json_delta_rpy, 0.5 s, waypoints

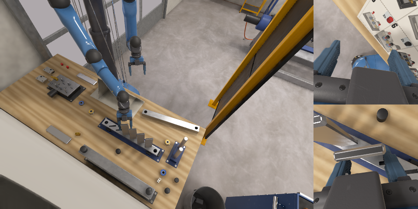R 780 -114 931, 49 -19 -85, -35 -94 0, 62. L 453 115 1041, 36 -10 -93, -29 -96 -1, 94. Base. Camera 1207 -193 1884, -45 31 -84, 45 89 9

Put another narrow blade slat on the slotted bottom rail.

{"right": {"position": {"x": -8.4, "y": 0.8, "z": 6.3}, "rotation": {"roll": 0.5, "pitch": 1.9, "yaw": 0.0}}, "left": {"position": {"x": -0.4, "y": -0.1, "z": 0.3}}, "base": {"forward": -0.2, "left": 0.0, "turn_left": 0.0}}
